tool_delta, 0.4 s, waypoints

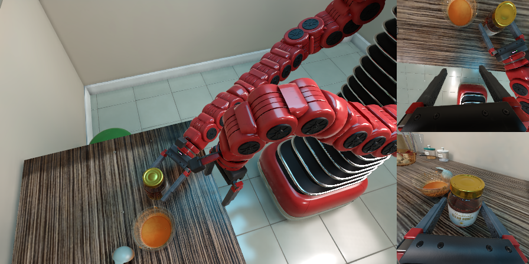R -135 702 295, -64 34 -69, -73 0 68, 80. L 43 590 251, -15 99 -4, -46 -4 88, 80. Camera 1488, 0 81 58, 100 1 0

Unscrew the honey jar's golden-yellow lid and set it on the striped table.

R502504507500500500456 L500500500500500500500
